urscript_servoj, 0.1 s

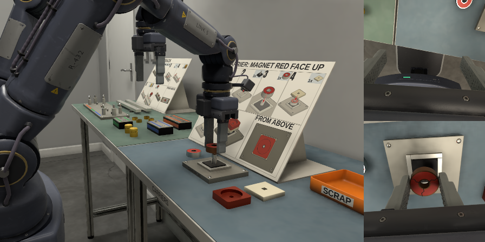R joints 4 29 11 86 -27 70 22, 504 -230 65, 0 0 -100, -8 -100 0, 41. L joints -41 33 -4 68 -14 92 38, 446 -5 214, 0 0 -100, 0 -100 0, 110. Torso joints 430. Camera 36 -797 275, 54 82 -20, 84 -55 1
servoj([0.0672, 0.5012, 0.1991, 1.5068, -0.4737, 1.2229, 0.3762]) # right
rq_move(159) # right
servoj([-0.7124, 0.5687, -0.0760, 1.1887, -0.2377, 1.5998, 0.6627]) # left
rq_move(0) # left
set_torso([0.430])

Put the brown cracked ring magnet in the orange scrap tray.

servoj([0.0637, 0.4951, 0.2008, 1.4961, -0.4701, 1.2401, 0.3730]) # right
rq_move(172) # right
